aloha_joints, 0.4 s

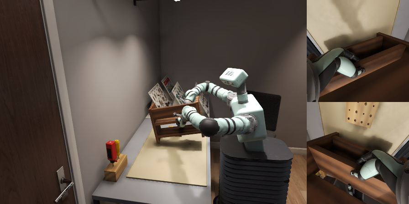R joints 97 74 -73 123 -96 45 6, 513 -48 219, 50 86 -10, -18 -1 -98, 11, tips 15 28 104, 18 51 106, 3 51 105. L joints 101 75 -77 126 -102 44 17, 511 52 219, 57 -82 -11, 19 0 98, 11, tips 15 -29 103, 17 -53 105, 4 -53 105. Torso joints 171. Base. Camera 338 1479 821, 22 -93 -31, -98 -22 -4
[1.759, 1.309, -1.347, 2.194, -1.784, 0.762, 0.294, 0.13, 0.015, -0.029, 0.103, 0.017, -0.053, 0.105, 0.004, -0.053, 0.105, 1.688, 1.289, -1.268, 2.146, -1.684, 0.792, 0.108, 0.14, 0.015, 0.028, 0.104, 0.018, 0.051, 0.106, 0.003, 0.051, 0.105, 0.171, 0.000, 0.000, 0.000]

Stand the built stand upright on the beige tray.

[1.685, 1.309, -1.372, 2.258, -2.068, 0.693, 0.453, 0.00, 0.022, -0.073, 0.068, 0.016, -0.017, 0.082, 0.004, -0.030, 0.091, 1.644, 1.298, -1.334, 2.210, -1.913, 0.661, 0.257, 0.00, 0.024, 0.073, 0.068, 0.016, 0.014, 0.080, 0.005, 0.029, 0.091, 0.171, 0.000, 0.000, 0.000]
